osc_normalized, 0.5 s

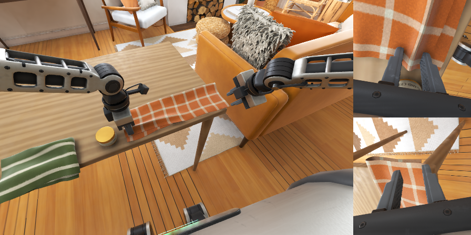R 440 -346 43, 49 6 -87, -86 -11 -49, 30. L 443 49 15, -1 0 -100, -99 -13 1, 26. Base. Head -17 53. Camera 111 -22 463, 58 -18 -80, -30 -95 0

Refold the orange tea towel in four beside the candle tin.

[-0.076, -0.154, 0.227, 0.098, 0.244, -0.194, 0.16, -0.047, -0.009, -0.004, 0.000, 0.000, 0.000, 0.25, 0.000, 0.000, 0.000, 0.000, 0.000]
